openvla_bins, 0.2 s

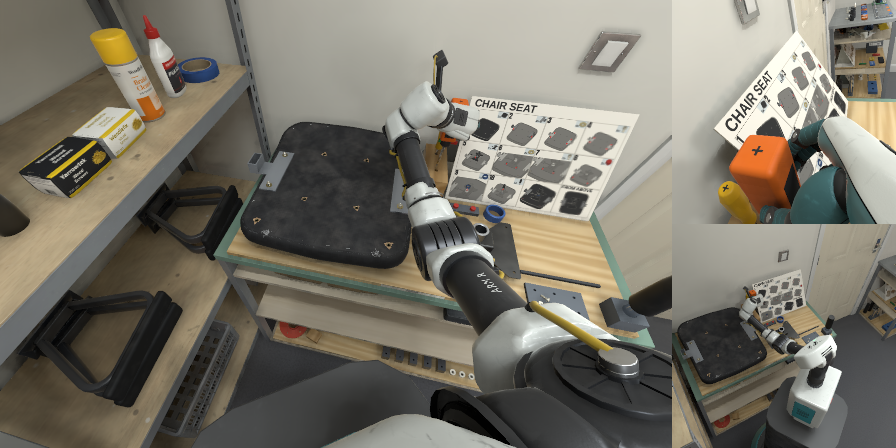R 318 -272 762, 16 -15 98, 98 16 -14, 36, tips 16 19 124, 24 70 126, 6 70 125, -10 43 56, -22 42 51. Base. Head -20 50. Camera 677, 0 -63 -78

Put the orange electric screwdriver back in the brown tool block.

128 128 128 128 128 128 56 128 128 128 128 128 128 128 128 128 128 128 128 128 128 128 128 128 128 128 128
